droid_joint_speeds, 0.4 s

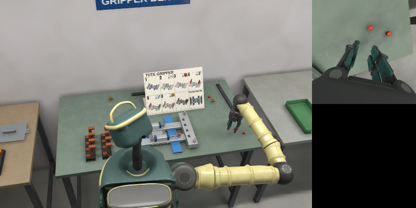R joints 130 96 61 112 91 101 55, 524 -638 79, 0 1 -100, -62 -79 0, 34. Torso joints 540. Base. Camera -804 12 1568, 73 -8 -68, -9 -100 2

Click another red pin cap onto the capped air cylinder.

[-0.01, 0.04, 0.00, -0.26, -0.08, -0.02, 0.54, 0.70, -0.001, 0.000, 0.000, 0.000]
